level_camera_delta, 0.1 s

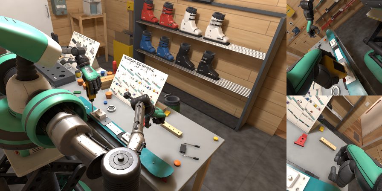R 75 641 714, 0 100 1, 70 -1 71, 7, tips 17 31 106, 18 63 107, 7 44 74, -10 40 66, -21 39 60. L -264 601 933, 2 100 -3, -70 3 71, 35, tips 8 -21 124, 24 -71 125, 6 -73 126, -13 -61 121, -28 -68 109. Base. Camera 817, 3 55 83, 100 -5 0

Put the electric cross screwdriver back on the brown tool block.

R500500500500500500499t500500501i500500500m500500500r500500500l500500500 L499494500501490499485t507465489i498520494m499513496r500497501l500500500 B500500500
